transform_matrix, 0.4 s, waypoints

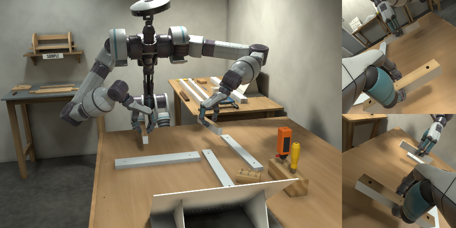R 553 -92 889, 1 0 -100, 0 100 0, 18, tips 22 37 153, 31 75 154, 6 76 155. L 575 252 905, 1 -2 -100, -22 98 -2, 18, tips 23 -39 153, 32 -78 154, 6 -78 154. Base. Camera 2153 -198 1496, -94 15 -31, 16 99 -3
right matrix: -1.000 0.000 0.011 0.553 0.000 1.000 0.001 -0.092 -0.011 0.001 -1.000 0.889; gripper: 0.018; thumb: 0.022 0.037 0.153; index: 0.031 0.075 0.154; middle: 0.006 0.076 0.155
left matrix: -0.975 -0.220 0.011 0.575 -0.220 0.975 -0.020 0.252 -0.006 -0.022 -1.000 0.905; gripper: 0.018; thumb: 0.023 -0.039 0.153; index: 0.032 -0.078 0.154; middle: 0.006 -0.078 0.154
base: 0.000 0.000 0.000

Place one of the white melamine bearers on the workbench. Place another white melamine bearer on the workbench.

right matrix: -1.000 0.000 0.000 0.539 0.000 1.000 0.007 -0.093 0.000 0.007 -1.000 0.850; gripper: 0.004; thumb: 0.026 0.076 0.136; index: 0.029 0.049 0.143; middle: 0.007 0.060 0.148
left matrix: -1.000 -0.022 0.006 0.546 -0.022 0.999 -0.024 0.220 -0.005 -0.024 -1.000 0.872; gripper: 0.005; thumb: 0.028 -0.077 0.137; index: 0.029 -0.051 0.143; middle: 0.007 -0.064 0.148
